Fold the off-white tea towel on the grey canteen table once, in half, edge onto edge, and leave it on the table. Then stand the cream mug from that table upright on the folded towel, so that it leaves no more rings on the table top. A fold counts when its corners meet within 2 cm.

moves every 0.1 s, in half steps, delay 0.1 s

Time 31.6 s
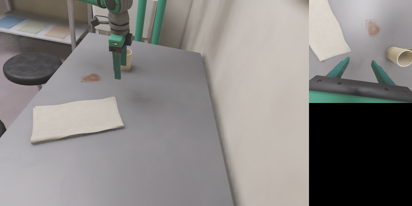C540 R483618438509599510501490599091e403552494

R503480545513446483500
R500486544513446483505
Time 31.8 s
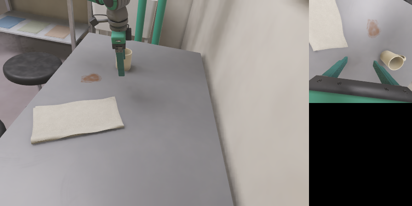C540 R484616443513598517480486597102e402550495

R500492544513446483500
R501494546512446486504
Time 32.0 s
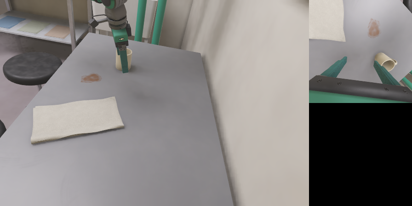C540 R484615447515596524460484590107e402550495

R500498547512446486500
R500500544511446484504e499486487
